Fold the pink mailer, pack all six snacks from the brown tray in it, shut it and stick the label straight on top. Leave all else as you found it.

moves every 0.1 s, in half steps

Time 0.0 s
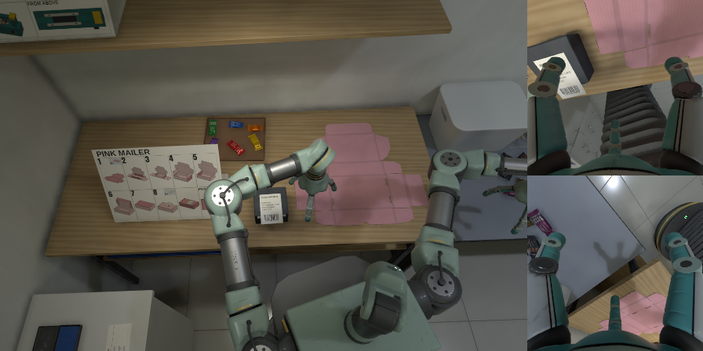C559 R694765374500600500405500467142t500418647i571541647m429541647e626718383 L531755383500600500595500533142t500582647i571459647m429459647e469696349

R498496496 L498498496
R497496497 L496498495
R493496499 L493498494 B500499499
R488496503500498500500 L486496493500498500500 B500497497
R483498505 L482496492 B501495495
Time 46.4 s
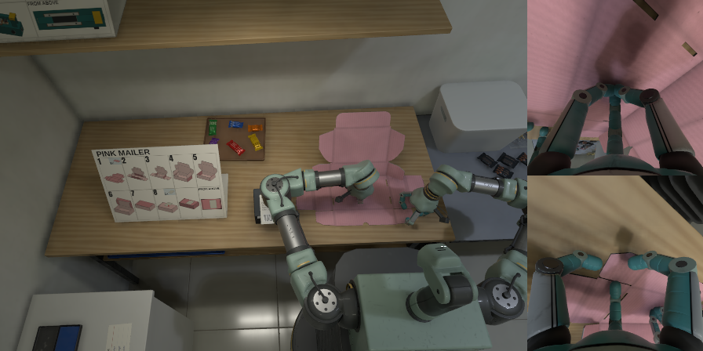C559 R623795382481598493402481500041t500472632i525514633m476515632e700739364 L579792403514597520413502549000t500505645i504496645m495497647e502741379

R478500500500500500500
R482496500
R484478501t500501501
R484458501
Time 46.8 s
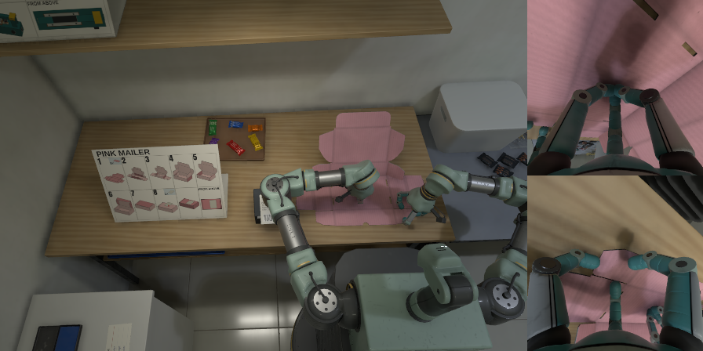C559 R620795382482598493402482500044t500468634i525514633m476515632e698738366 L579792403514597520413502549000t500505645i504496645m495497647e502741379

R476442500t500505499
R466438499t500507498
R452446498t500509497
R452458498t500511496
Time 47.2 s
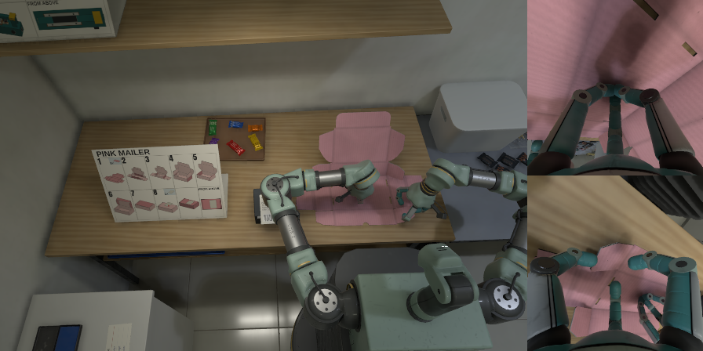C559 R617785382482598493402482501046t500464635i525514633m476515632e694733369 L579792403514597520413502549000t500505645i504496645m495497647e502741379

R494492499499500514500t500513496
R542528500500500526500t500512497
R566558500500500528500t500507500
R556568499500500524500t500503502
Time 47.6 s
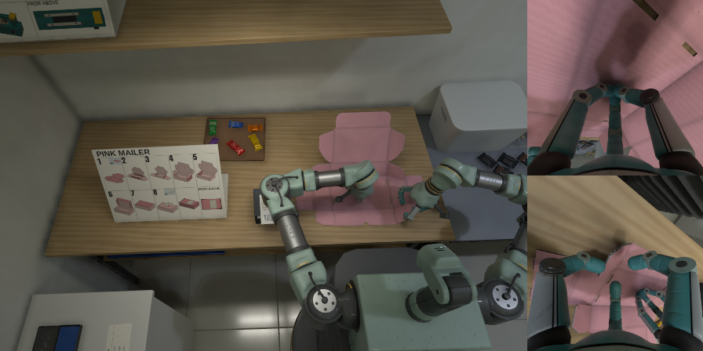C559 R620786382473596493404473501037t500477630i525514633m476515632e701737363 L579792403514597520413502549000t500505645i504496645m495497647e502741379

R528552500t500500502
R502532500499500510500t500497502
R476512502t500495502
R458504500t500495501
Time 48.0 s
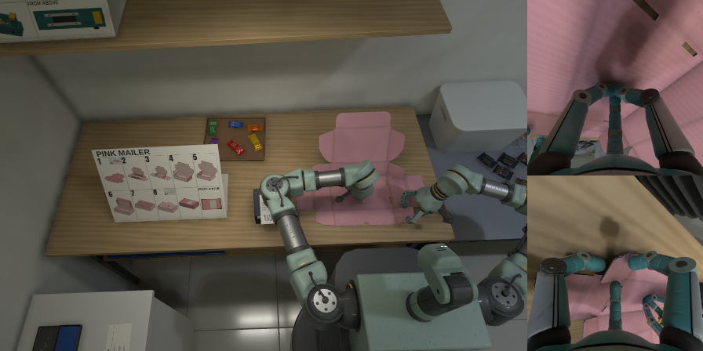C559 R622793382466594493406466501039t500475632i525514633m476515632e706743358 L579792403514597520413502549000t500505645i504496645m495497647e502741379

R462500501
Rt500498500
hold
hold
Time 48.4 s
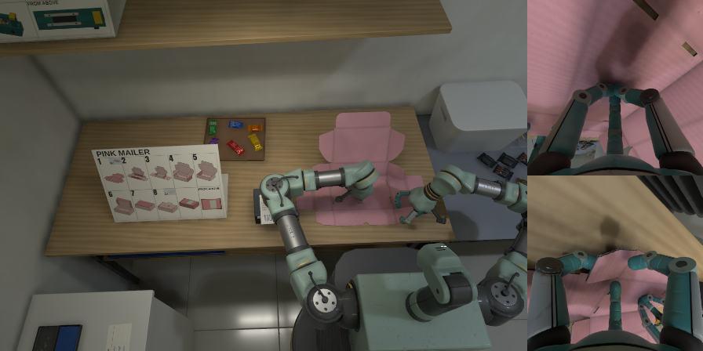C559 R617793382466594493406466501041t500472633i525514633m476515632e702744362 L579792403514597520413502549000t500505645i504496645m495497647e502741379

hold
hold
R494494501509500493500t500505500i496498500m503498500
R486488501515500485500i495498500m504497500
R482480500522500480500t500505500i495498500
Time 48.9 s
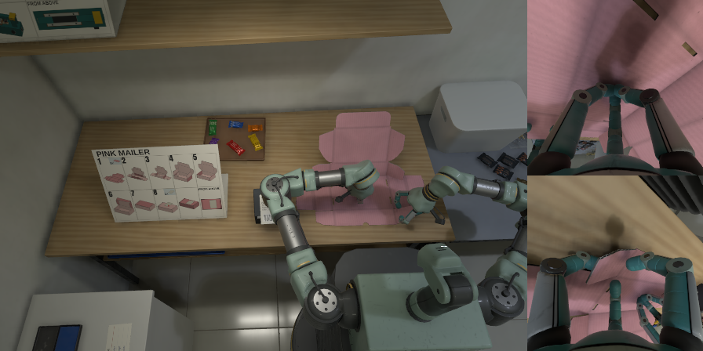C559 R616792382470595498405470499033t500476633i521512633m478513632e701742363 L579792403514597520413502549000t500505645i504496645m495497647e502741379

R482476500520500480500t500503500i495497500m504497500
R482474500518500479500t500498500i496497500m504498500
R482476500516500481500i496497500m504498501e455456536
R480480500516502479500i495497500m504498501e449456538
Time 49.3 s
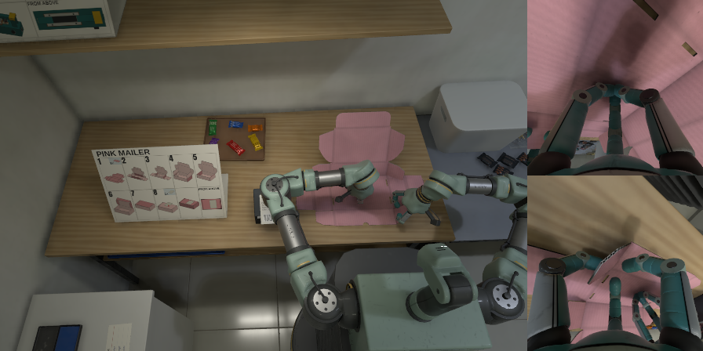C559 R613788383481598508402481497027t500474633i516509633m483510633e694736369 L579792403514597520413502549000t500505645i504496645m495497647e502741379

R480482498514502481500i495497500m504497500e449456534
R482488498511502483500i495497499m505497499
R486492501511502487500i495497499m505497499
R490494501511502491500i495497500m505498500
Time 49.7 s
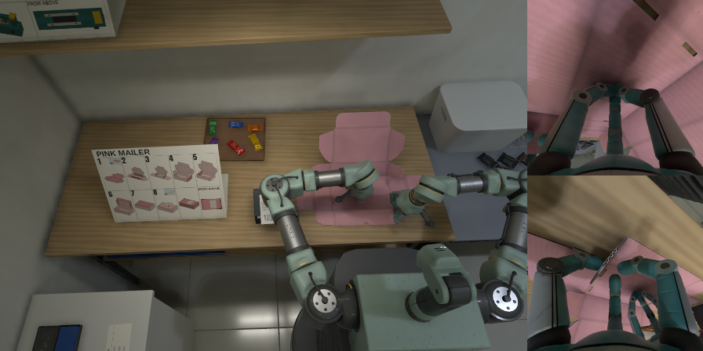C559 R610787383491598515400491497019t500473633i510506632m488507632e686730374 L579792403514597520413502549000t500504645i504496645m495497647e502741380

R494496499510500495500i496498500m504498500
R496498500506500497500i496498500m504498500
Ri496498500m504497500
Ri496498500m504497500
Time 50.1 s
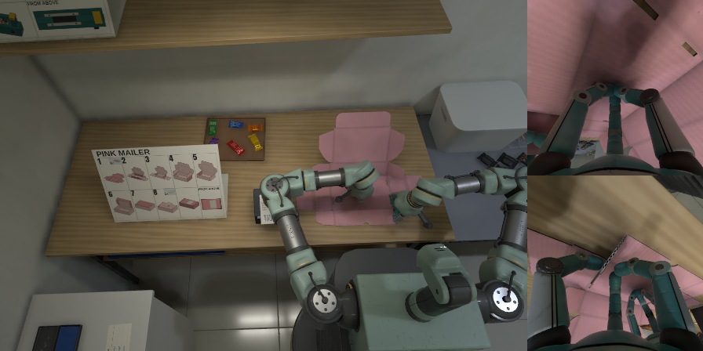C559 R610786383493598519400493497013t500473633i506503633m492504633e684728375 L579792403514597520413502549000t500504645i504496645m495497647e502741380

Rm504497500
Rt500496500i497498497m503499497
Rt500503498i489494490m511495490
Rt500511493i481490481m518490481
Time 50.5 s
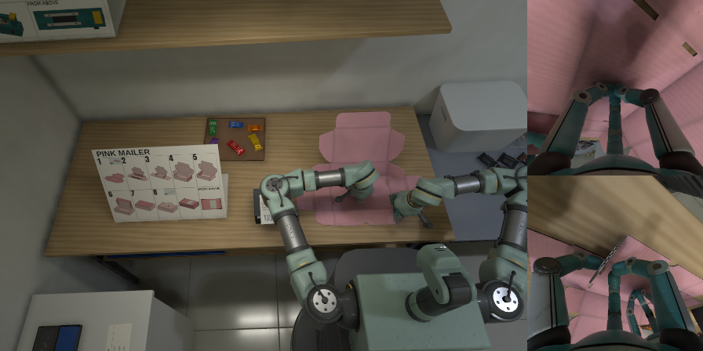C559 R610786383493598519400493497010t500473632i505499631m493502631e684728375 L579792403514597520413502549000t500504645i504496645m495497647e502741380

Rt500517490i477489475m523489476
Rt500512493i479493479m521491480
Rt500515492i474492478m526489479
Rm526489478
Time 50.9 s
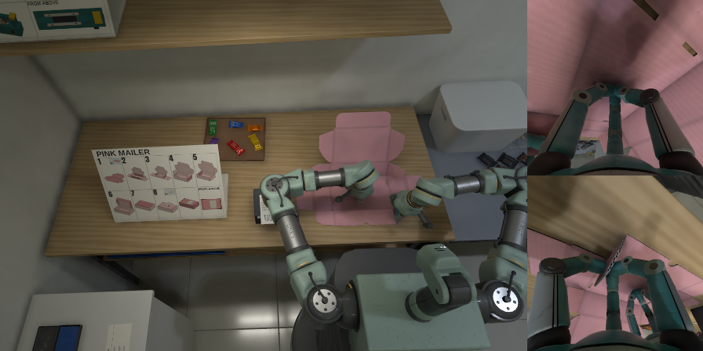C559 R609786383492598519400493497006t500479630i504496630m495498630e684728375 L579792403514597520413502549000t500504645i504496645m495497647e502741380

Rt500515491m527489477
R506502501t500517489i474492475m527489475
hold
Rt500517488
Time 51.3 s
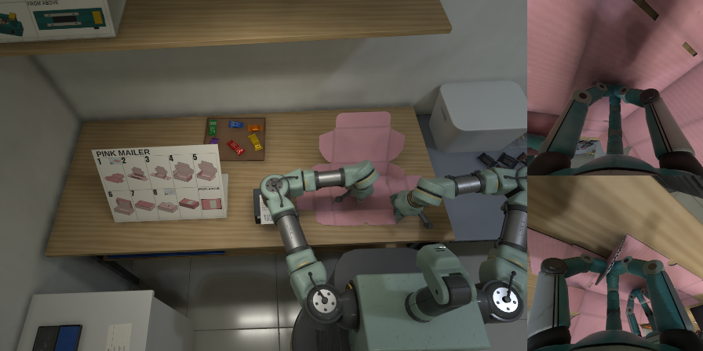C559 R610786383492598519400493497005t500480632i504496631m495499632e684728375 L579792403514597520413503549000t500504645i504496645m495497647e502741380

Rm527488474
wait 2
R498506500 L505540490486500501500
R492506503 L507538489478500502500
R488500523490500499500 L509538487470502501500
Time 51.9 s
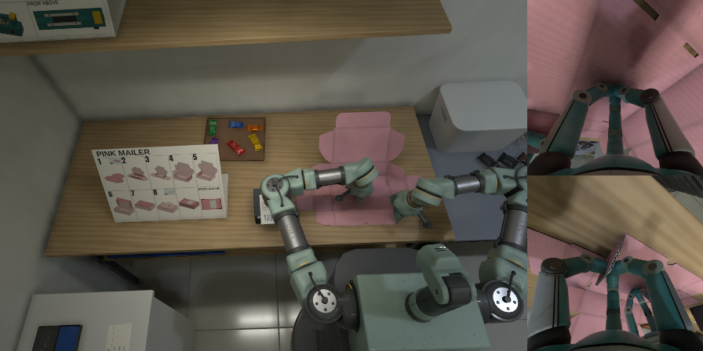C559 R609786383492598519400493497005t500480631i504496631m495498632e683728376 L579792403514598515413505549000t500505645i504496645m495497647e503741380

R490494545480500498500i473491474 L511536485468502501500
R493494564468500499500 L512536481466502499500
R496502570460500499500t500516489 L512536479468502499500
R498516570456500500500m527488473 L510536479476502500500
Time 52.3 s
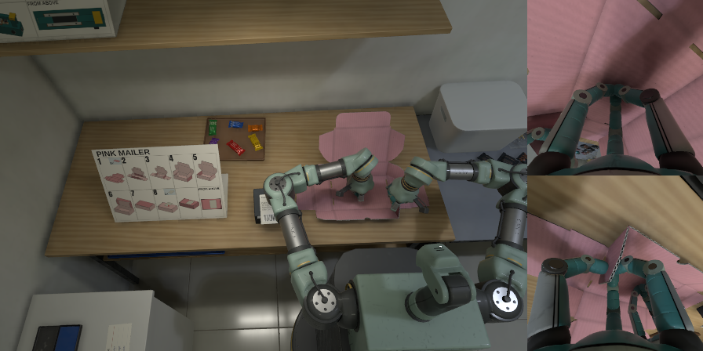C559 R607785391493600500400493499004t500481630i505496633m496498633e680728377 L580792403514599501413512548000t500505645i504496645m494498646e505741380

R501528564454500500500i472491472m527489472
R501540556452498500500t500516490 L508536481
R502546548454498500500i472490471
R501536532468500501500
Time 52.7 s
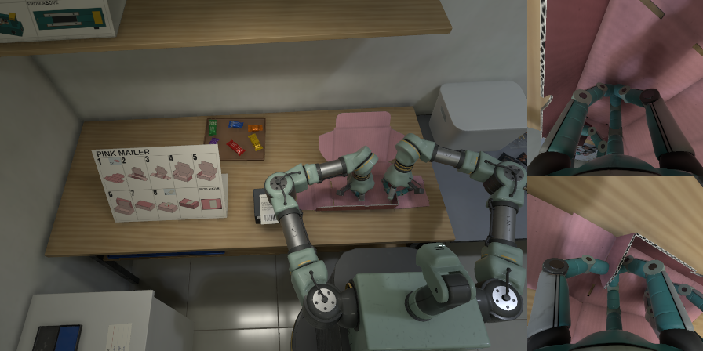C559 R607790399494596473400493500003t500482630i505497634m496498633e673730381 L580792402515599499413513548000t500505645i504496645m494498646e506741381

R503524516484500501500
Ri472490470m527488471
hold
hold
L505522486t500472480m536520465
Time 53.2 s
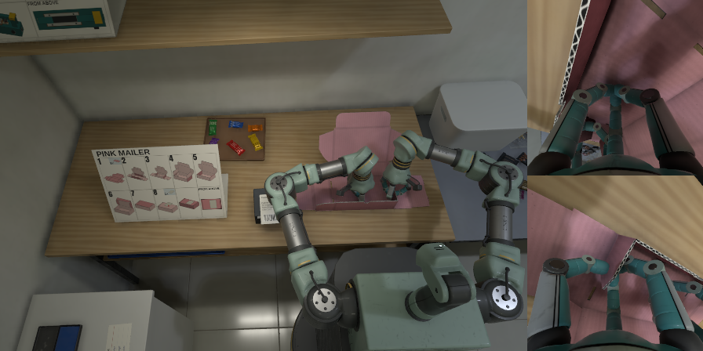C559 R607791400493595469400493500003t500482630i505497634m496498634e671732382 L580792402515599499413513548000t500505645i504496645m494498646e506741381

L505508486t500481487i476515479m527514477
L505498486t500501497i497503494m505502493
L503486488t500515501i513493501m488492500
L491450489500500498500t500516502i515492502m487491501
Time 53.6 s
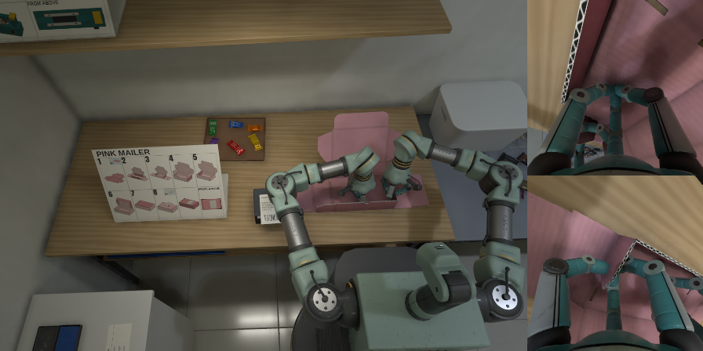C559 R607791401493595469400493500003t500482630i505497634m496498634e671732381 L581792401514599496413514548001t500510644i506496643m492497644e507741381

L477410486504500496500i517491503
R500504498 L454396472512500495500i512493502
L439408457514500495500i504498500
L436444444512500495500i499501500
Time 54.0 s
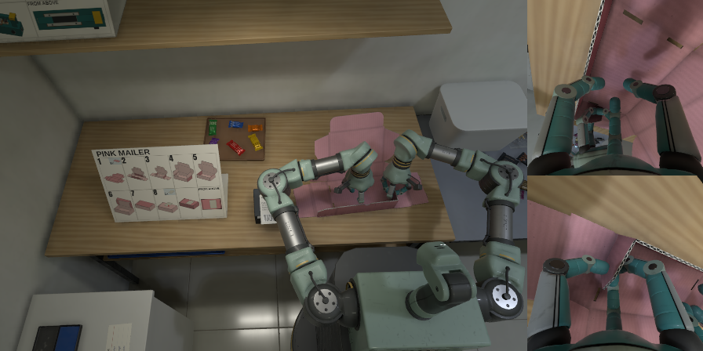C559 R607791401493595469400493500003t500482630i505497634m496498634e671732382 L575778397516599501414514548030t500522647i522487647m481489647e499733379

L445476441
L465494457i498501500
L484500477
hold
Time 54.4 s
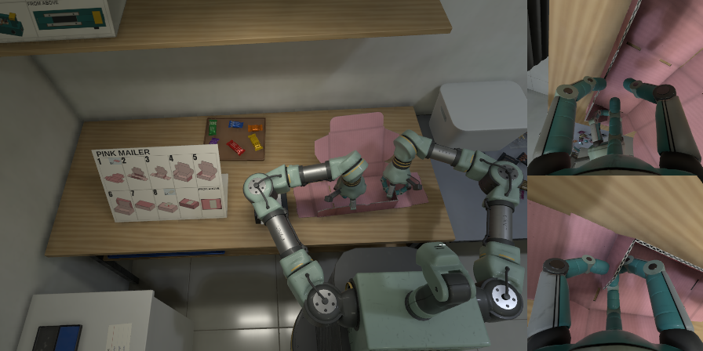C559 R607791401493595469400493500003t500482630i505497634m496498634e671732382 L568775390518598504414513549029t500522647i520489646m481489647e491732375

hold
hold
hold
L501514488500494500500
L502530478500490500500
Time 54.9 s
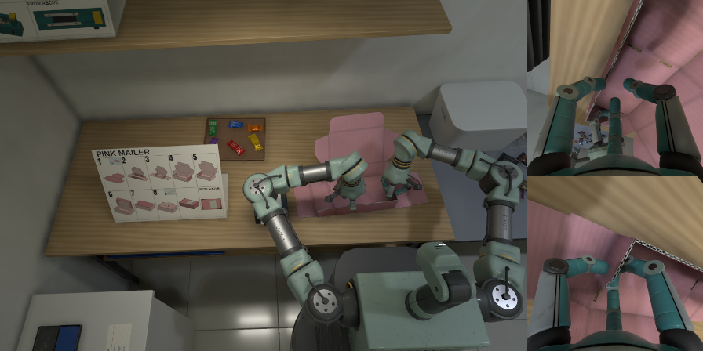C559 R607791401493595469400493500003t500482630i505497634m496498634e671732382 L568775389517598504413513548029t500522647i520489646m481489647e490732375

L500544472500486500500
L500546474500486500500
L500534482500488500500
hold
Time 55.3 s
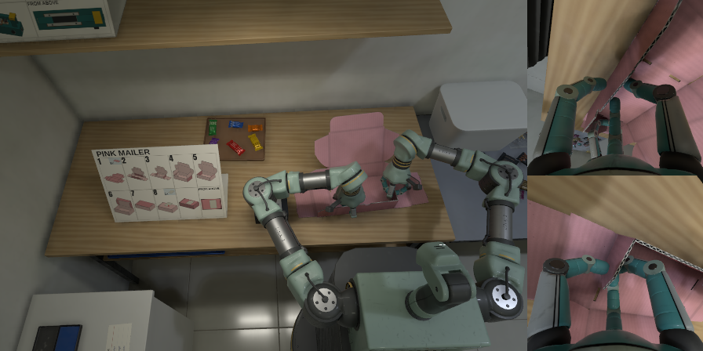C559 R607791401493595469400493500003t500482630i505497634m496498634e671732382 L568783385517598505410513541029t500522647i520489646m481489647e490738375

hold
hold
hold
L500500500500502502500t500495500i496502500m505503500
L500500502
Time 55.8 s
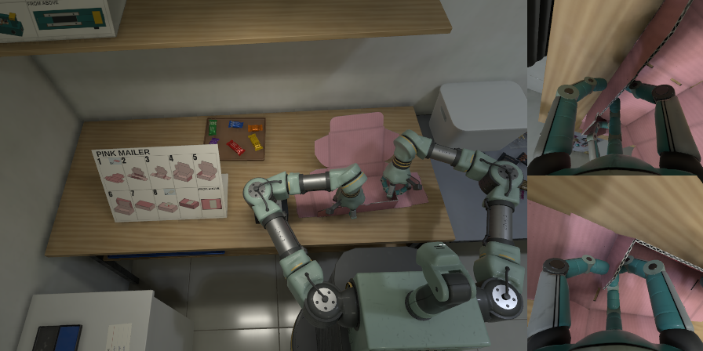C559 R607791401493595469400493500003t500482630i505497634m496498634e671732382 L568784385517598505410513541024t500520647i518489647m483490647e490739375

Lt500494500i496502500m505503500
Lt500495500i496502500m505503500
L498498500t500495500i496502500m505503500
L498498500502500500500t500495500i496502500m505503500
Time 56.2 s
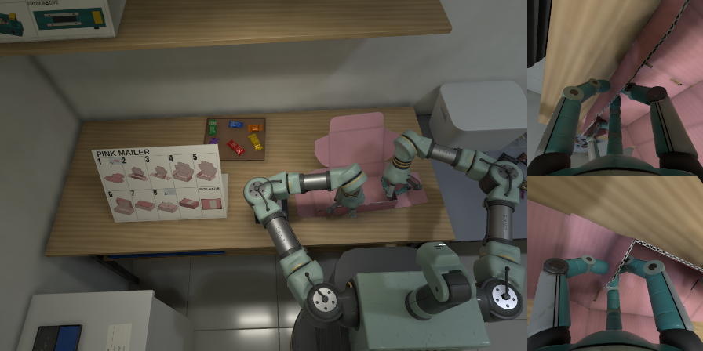C559 R607791401493595469400493500003t500482630i505497634m496498634e671732382 L568784386516599505410513541012t500513647i514492647m489493647e490738375

Lt500495500i496503500m505503499
L500498498t500495500i496503500m505503499
Lt500494500i496503500m505503500
L500500498t500494500i497501500m505503500
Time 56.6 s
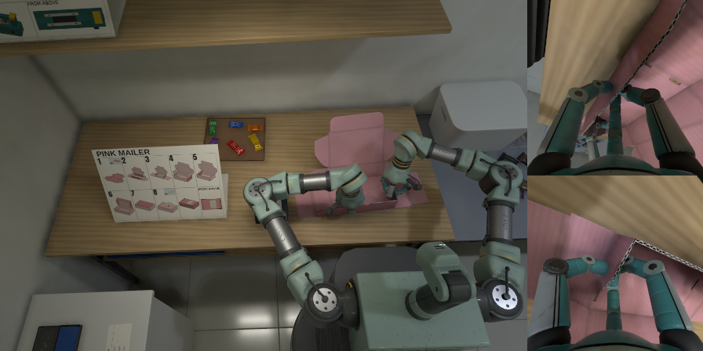C559 R607791401493595469400493500003t500482630i505497634m496498634e671732382 L568784386516598506410512541003t500508648i511494647m492496648e490738375

L500508498t500491494i488507492m512507492
L500516498t500482487i476514482m524513480
L500522498t500473479i467519469m532518467
L500524498t500472479i466519469m533519466
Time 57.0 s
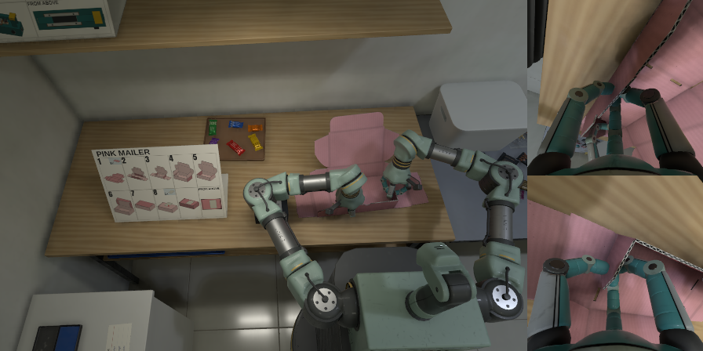C559 R607791401493595469400493500003t500482630i505497634m496498634e671732382 L568785386516598506410513541000t500506645i508495645m495497645e490739375

L500524498i467519470
Lt500474480m532518468
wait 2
R502502498 L500508498
R504498498 L500498498500502502500
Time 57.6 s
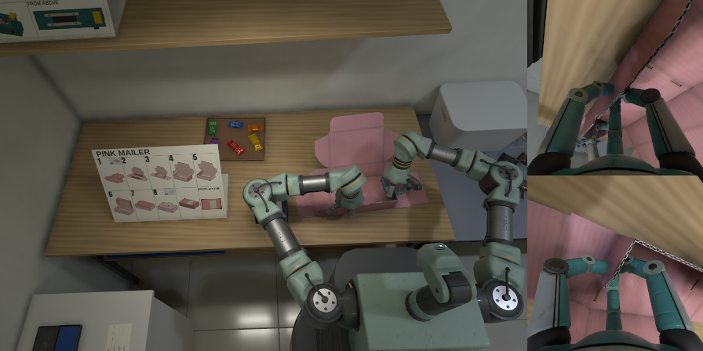C559 R607791401493595469400493500003t500482630i505497634m496498634e671732382 L568785386517598506410513541000t500505645i508495644m495497645e490739374

R508498499500502500500 L504496502
R512498501502504500500 L507496507502504500500
R516500501502506500500 L511496513502506500500
R520500502502508500500 L513496517502508500500i467519470
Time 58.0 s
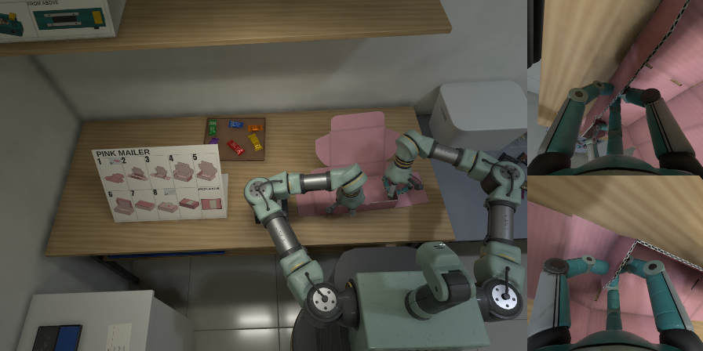C559 R609791401492595470400493502003t500483630i505497634m496498634e672732381 L568785387516598506411512543000t500505645i508495645m495497645e491739375

R522500502500508500500 L515498517502510500500t500478485i472517477m528516475
R522500502500508500500 L517498517500510500500t500482488i476515481m524514480
R520500502500508498500 L515498515500508500500
R516500501500508498500 L513498513500506500500
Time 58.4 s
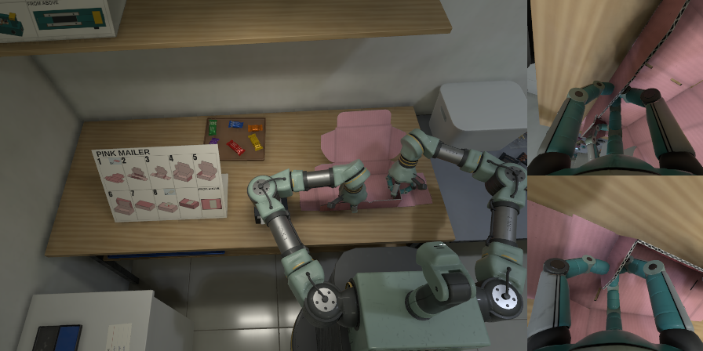C559 R612791402491595471401493507003t500483630i505497634m496498634e675732380 L571785390516599505413512548000t500506645i508495645m495498645e493738376

L507498509i475514481
Lt500479486i474515479m526514478
R502500498500500500500 L502506500t500481488i475514481m524513480
L500514498
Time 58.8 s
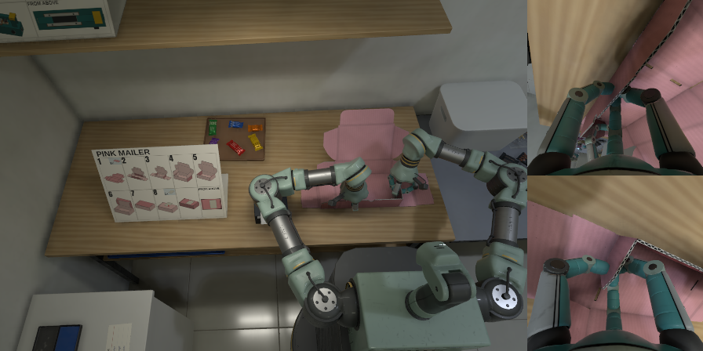C559 R613791403491595471401493509003t500483630i505497634m496498634e676732379 L572785391517598505414512549000t500506645i508495645m495497645e494738377

L500524496t500479486i474515479m526514478
L500532496t500477484i471517475m529516474
Lt500475482i468519472m531518470
L500530498t500474480i467519470m532518468
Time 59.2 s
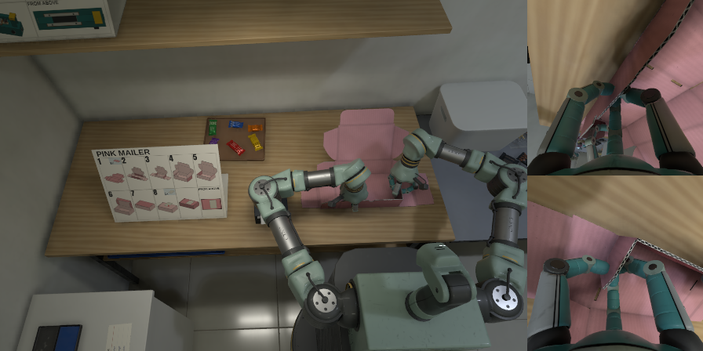C559 R613791402490595471401493509002t500483630i505497634m496498634e676732379 L572785391517598506414512549000t500505645i508495644m495497645e494739376

Li468519471
Lt500474481
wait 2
R502498498t500508496i484494487m516493487
R504486502t500499500i499500500m501500500
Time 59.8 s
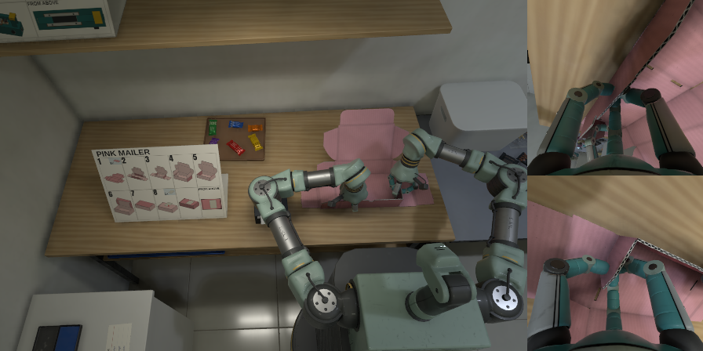C559 R613791402491595471401493509003t500482631i505497634m495498634e676732379 L572785391517598506414512549000t500505644i508494644m495497645e494739376

R513450515t500498500i501501500m499500500
R526416528506498501500t500497499i502502499m499501499
R559408539522494504500t500497499i502502499m498501499
R591430542540490507500t500493501i508506499m492506499
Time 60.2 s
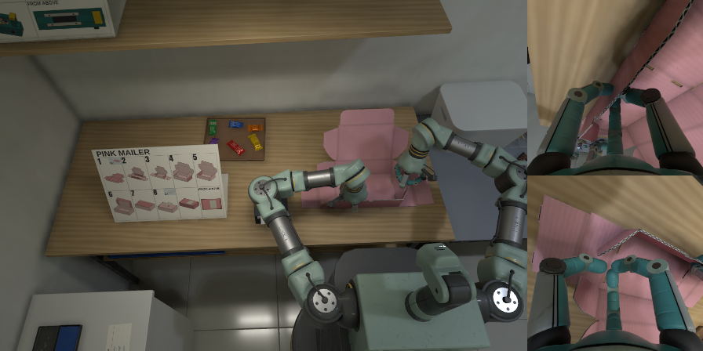C559 R619779407490597477401491507009t500478630i508499634m493500634e678725378 L572786391517598506414512550000t500505644i508494644m495497645e494739376

R613466542547488510500t500487504i517513499m483513499 L502528498
R611500539546488508500t500486509i522517502m478516502
R578552527530492504500t500483514i520515507m480514507
R537590513t500490510i512510506
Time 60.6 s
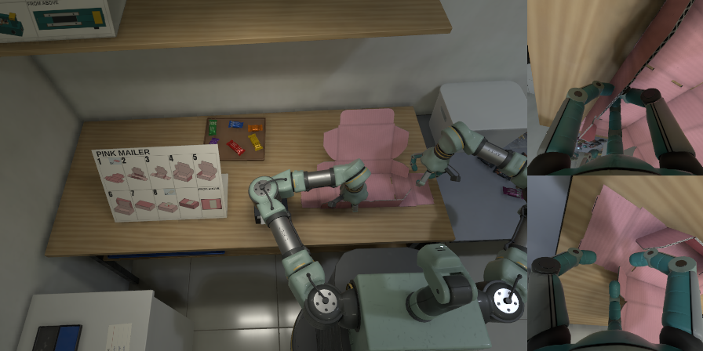C559 R635781414486599499401486498057t500459643i531516638m470516638e694725368 L572786391517598506414512549000t500505644i508495644m495497645e494739376

R492586503t500497503
R462552501t500503497m498502501
R442520495t500503496
R437504487t500502496
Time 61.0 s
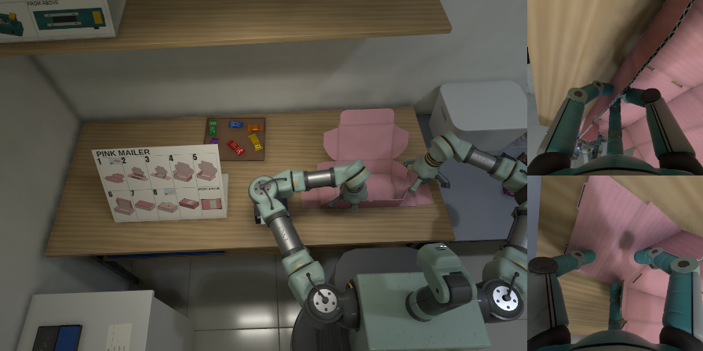C559 R629790414486599500401486498061t500461641i533519640m467519640e693731370 L572786391517598506414512549000t500505644i508495644m495497645e494739376

R436498479t500501498
R434496474
R434496476
R438496479m500501500
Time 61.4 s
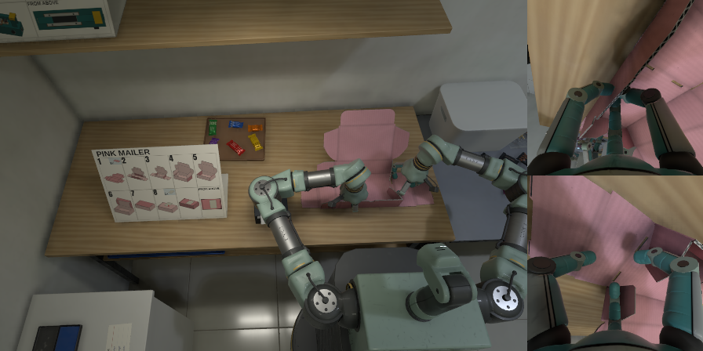C559 R619790410486599500401486498060t500462640i533518640m467518640e688732373 L572786391517598506414512549000t500505644i508495644m495497645e494739376

R443496485
R456498492m500502500
R498500500i501502500
R546500504
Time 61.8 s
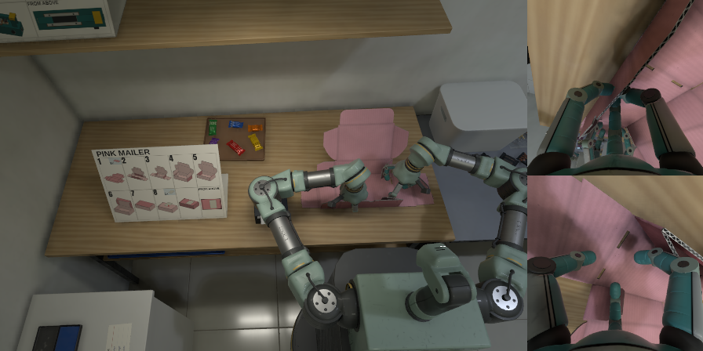C559 R614790409486599500401486498061t500462640i533520640m467520640e683732376 L572786391517598506414512550000t500505644i508494644m495497645e494739376

R584494505
R596486506
R592470506
R578458505i500499500m500499500
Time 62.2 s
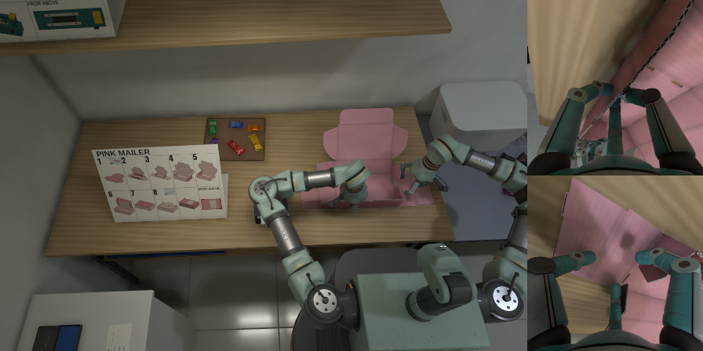C559 R629787410486599500401486498062t500462640i534520640m467520640e693731370 L572786391517598506414512549000t500505644i508495644m495497645e494739376

R552464502
R526478500500500500500
hold
hold
